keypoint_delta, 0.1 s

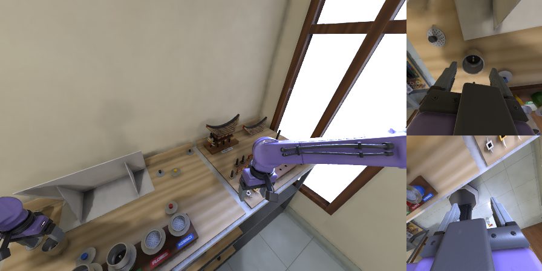R 178 470 290, 0 100 0, 98 0 18, 74. L -580 617 199, 0 100 0, 98 0 19, 78. Base. Camera 715, 0 58 81, 100 0 0

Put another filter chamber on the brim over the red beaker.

R500500500 L496527501 B500500500
